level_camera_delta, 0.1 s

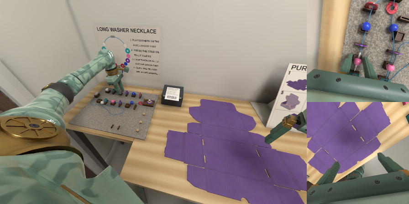R 366 278 120, 0 100 0, 79 0 -62, 110. L -211 425 580, 16 99 -3, -23 0 -97, 31. Base. Head 38 42. Camera 453, 0 67 74, 100 0 0

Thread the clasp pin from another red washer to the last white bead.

R500500500 L480501505503500512500 B500500500
